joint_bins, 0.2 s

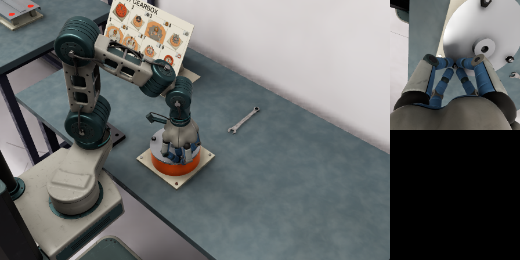R joints -30 83 -3 131 0 52 -30, 368 -134 956, 0 0 -100, 92 -40 0, 16, tips 0 -18 157, 17 0 157, 0 17 157, -18 0 158. Torso joints 590. Base. Camera -242 -740 1966, 52 46 -72, 67 -74 0

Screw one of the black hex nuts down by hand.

133 123 126 130 128 128 37 28 128 128 128 128 128 128 128 128 128 128 128 128 128 128 128 128
